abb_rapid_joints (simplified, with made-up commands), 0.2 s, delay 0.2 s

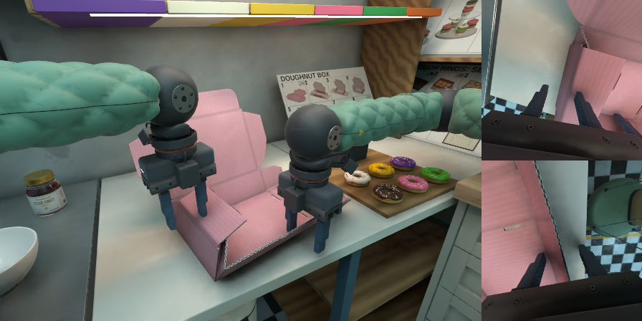R joints 81 37 -84 133 -96 95 3, 517 -40 19, 0 0 -100, -100 -5 0, 60. L joints 103 49 -100 125 97 -85 78, 617 153 88, 0 -1 -100, 5 -100 1, 48. Torso joints 569. Base. Camera 245 259 354, 79 -47 -40, -53 -85 -4
T_ROB_R: MoveAbsJ [80.6,37.2,-83.8,133.2,-95.7,95.4,2.7], v10, fine, tool0;
T_ROB_R: g_MoveTo 60.4;
T_ROB_L: MoveAbsJ [103.3,48.9,-100.1,125.2,96.7,-84.6,78.1], v10, fine, tool0;
T_ROB_L: g_MoveTo 48.4;
Set_torso [568.7];
Set_base [0.0,0.0,0.0];

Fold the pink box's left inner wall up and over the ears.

T_ROB_R: MoveAbsJ [80.3,37.1,-84.1,133.0,-96.2,95.2,2.6], v10, fine, tool0;
T_ROB_L: MoveAbsJ [103.3,48.7,-100.3,125.2,96.6,-84.8,78.1], v10, fine, tool0;
T_ROB_L: g_MoveTo 48.5;
